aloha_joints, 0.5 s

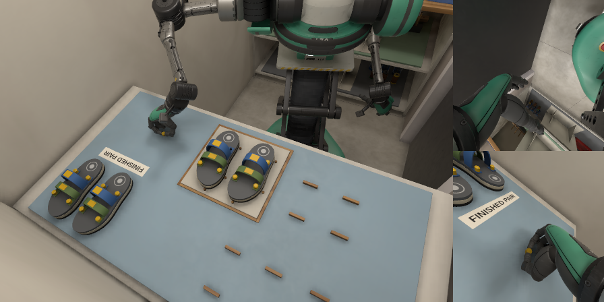R joints 104 86 -108 113 51 -95 131, 428 -502 859, 15 -2 -99, -16 -99 0, 3, tips 18 34 106, 18 58 108, 6 44 64, -10 42 57, -22 41 53. L joints -51 -2 4 134 -19 -101 43, 12 275 653, -77 -19 -61, -25 -78 57, 96, tips 15 12 123, 21 -106 124, 4 -106 125, -13 -107 122, -28 -104 102. Torso joints 213. Base. Camera 968 -100 1596, -55 -19 -81, -18 98 -10
[-0.882, -0.040, 0.076, 2.344, -0.325, -1.765, 0.743, 1.00, 0.015, 0.012, 0.123, 0.021, -0.106, 0.124, 0.004, -0.106, 0.125, -0.013, -0.107, 0.122, -0.028, -0.104, 0.102, 1.816, 1.509, -1.886, 1.972, 0.891, -1.654, 2.295, 0.03, 0.018, 0.034, 0.106, 0.018, 0.058, 0.108, 0.006, 0.044, 0.064, -0.010, 0.042, 0.057, -0.022, 0.041, 0.053, 0.213, 0.000, 0.000, 0.000]

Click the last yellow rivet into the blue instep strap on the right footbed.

[-0.880, -0.040, 0.076, 2.339, -0.325, -1.763, 0.743, 1.00, 0.015, 0.012, 0.123, 0.021, -0.106, 0.124, 0.004, -0.106, 0.125, -0.013, -0.107, 0.122, -0.028, -0.104, 0.102, 1.873, 1.437, -1.970, 2.129, 0.954, -1.771, 2.529, 0.00, 0.018, 0.035, 0.105, 0.019, 0.055, 0.106, 0.006, 0.044, 0.064, -0.010, 0.042, 0.057, -0.021, 0.040, 0.053, 0.214, 0.000, 0.000, 0.000]
